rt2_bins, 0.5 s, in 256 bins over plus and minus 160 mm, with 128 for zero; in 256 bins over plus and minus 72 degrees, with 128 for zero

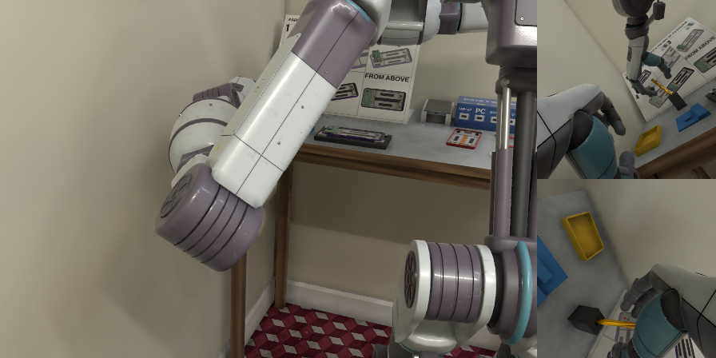R 702 366 926, 61 -26 -75, 22 96 -16, 50, tips 21 23 153, 33 94 154, 9 94 155. L 471 499 879, 68 7 -73, -73 4 -68, 15, tips 24 -33 133, 26 -83 135, 8 -54 93. Base. Camera -870 237 1254, 92 13 -37, 16 -99 3

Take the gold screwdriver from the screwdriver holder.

0 128 129 129 121 106 137 147 128 128 128 128 128 128 128 128 128 128 128 128 128 128 128 222 128 128 128 128 128 128 128 128 128 128 128 128
